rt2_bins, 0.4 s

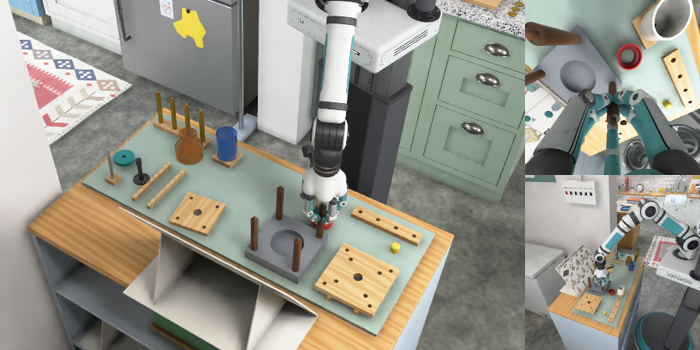R 509 363 133, 0 1 -100, -24 97 1, 13, tips 0 -13 146, 14 -4 146, 9 12 147, -9 12 146, -13 -5 146. Base. Camera 1360 1018 1333, -50 -50 -71, -72 69 2

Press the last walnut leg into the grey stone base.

0 128 128 127 128 128 128 255 128 128 128 128 128 128 128 128 128 129 128 128 127 129 128 128 128 128
